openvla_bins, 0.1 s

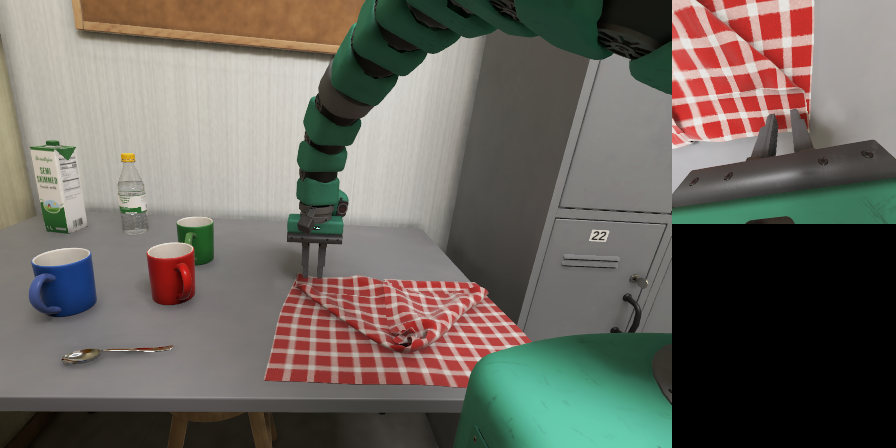R -50 101 744, -7 95 31, -100 -5 -8, 19. Camera 362, 8 -95 -31

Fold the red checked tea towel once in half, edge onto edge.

128 131 129 128 128 128 45
